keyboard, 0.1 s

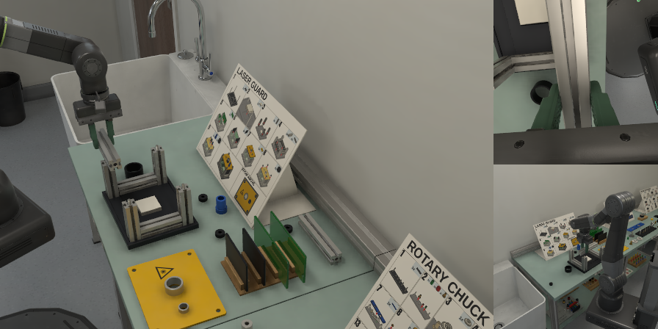R -385 854 1347, 1 100 -3, -90 0 -43, 30. Base. Camera 1923, -1 57 82, 100 1 0

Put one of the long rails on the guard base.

> d8 f1 s16 x30
